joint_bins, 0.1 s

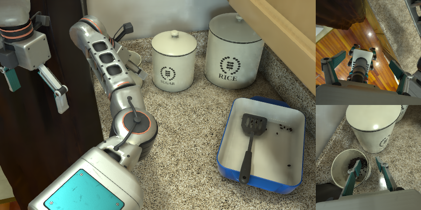R joints 95 4 -75 65 82 -111 -74, 789 -59 93, 60 -16 -79, -26 -97 0, 54. L joints 135 7 -90 90 -90 115 -134, 418 -31 233, 0 0 -100, 0 -100 0, 144. Torso joints 228. Camera 39 -581 766, 64 37 -67, 50 -86 0

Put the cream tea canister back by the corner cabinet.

128 128 128 128 128 128 128 95 128 128 128 128 128 128 128 255 128
